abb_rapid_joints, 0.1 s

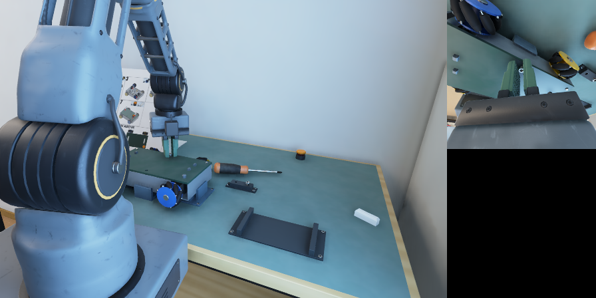R joints -8 22 116 1 42 -26, 460 59 84, 1 1 -100, 56 -83 0, 10. Torso joints 516. Base. Camera -190 -256 362, 91 23 -35, 26 -97 3
MoveAbsJ [-8.2,21.8,116.1,0.5,41.5,-26.3], vmax, fine, tool0;
g_MoveTo 9.7;
Set_torso [516.0];
Set_base [0.0,0.0,0.0];

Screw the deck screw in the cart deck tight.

MoveAbsJ [-8.3,21.8,116.1,0.5,41.5,-25.0], vmax, fine, tool0;
g_MoveTo 7.5;
Set_base [0.2,0.0,0.0];
